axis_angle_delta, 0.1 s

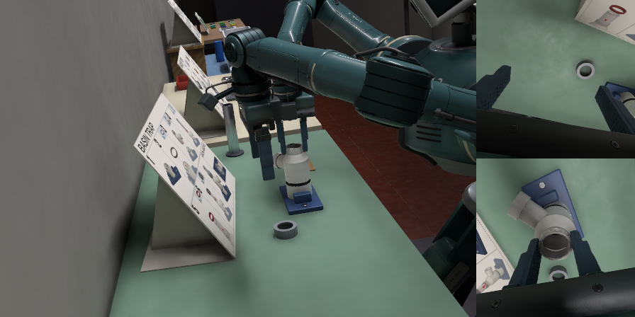R 354 -155 135, 0 0 -100, -97 23 0, 38. L 462 92 206, 0 0 -100, 0 -100 0, 110. Base. Camera 580 1056 569, -7 -94 -34, -98 13 -15

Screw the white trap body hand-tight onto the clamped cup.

right position: 0.0 0.0 -0.2; rotation: -0.03 0.01 -1.00 1.1; gripper: 3.0
left position: 0.0 0.0 0.0
